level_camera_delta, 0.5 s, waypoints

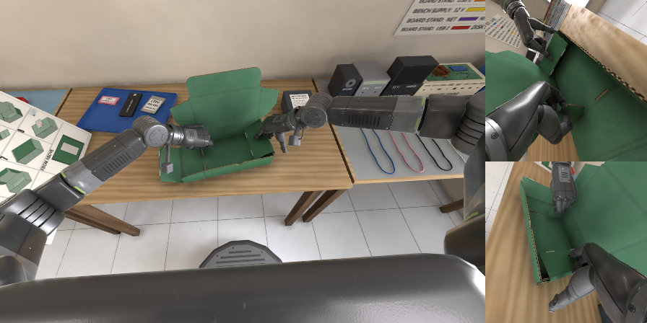R 94 556 412, 0 100 0, -88 0 47, 72, tips 15 -12 123, 15 105 124, 7 44 74, -10 40 66, -21 39 59. L -149 585 418, -5 93 36, -97 4 -23, 0, tips 17 -37 105, 19 -51 108, 6 -45 62, -10 -43 56, -22 -42 51. Base. Head -3 58. Camera 1403, 0 85 52, 100 0 0

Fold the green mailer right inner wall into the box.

R510503515499463500498t500500500i499498501m500500500r500500500l501500499 L500506499499500500501t502483490i504517487m500500500r500500500l501501501 B500500500
